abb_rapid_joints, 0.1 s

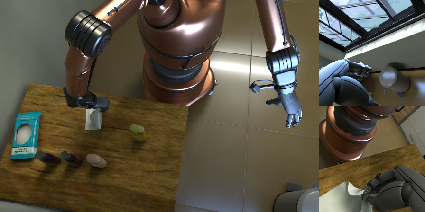R joints 55 47 -28 102 -143 -39 9, 129 -524 62, -20 -26 -95, 34 89 -31, 0, tips 14 37 103, 18 48 105, 4 46 105, -10 42 102. L joints -48 62 -39 79 -4 21 32, 606 -63 292, 0 0 -100, -100 0 0, 81, tips 13 10 103, 18 -89 104, 3 -89 105, -11 -90 102. Torso joints 194. Camera 628 -536 1131, -30 19 -93, 58 81 -2
T_ROB_R: MoveAbsJ [54.7,46.9,-28.1,101.9,-143.3,-39.3,8.7], vmax, fine, tool0;
T_ROB_R: g_MoveTo 0.0;
T_ROB_R: Set_thumb [14.1,36.8,102.9];
T_ROB_R: Set_index [18.0,48.1,105.4];
T_ROB_R: Set_middle [3.7,46.4,104.8];
T_ROB_R: Set_ring [-10.3,42.5,102.2];
T_ROB_L: MoveAbsJ [-48.3,62.4,-38.6,79.2,-3.6,20.8,31.6], vmax, fine, tool0;
T_ROB_L: g_MoveTo 80.6;
T_ROB_L: Set_thumb [12.6,10.3,103.3];
T_ROB_L: Set_index [17.8,-89.0,104.3];
T_ROB_L: Set_middle [3.4,-89.5,105.3];
T_ROB_L: Set_ring [-10.6,-90.1,102.1];
Set_torso [193.6];

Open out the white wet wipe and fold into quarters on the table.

T_ROB_R: MoveAbsJ [44.3,49.2,-36.4,102.4,-147.3,-40.8,7.7], vmax, fine, tool0;
T_ROB_R: g_MoveTo 0.3;
T_ROB_R: Set_thumb [15.2,53.9,94.7];
T_ROB_R: Set_index [16.9,34.5,99.5];
T_ROB_R: Set_middle [4.1,41.2,102.5];
T_ROB_R: Set_ring [-10.3,42.8,102.2];
T_ROB_L: MoveAbsJ [-48.2,62.4,-38.5,79.2,-3.6,20.8,31.6], vmax, fine, tool0;
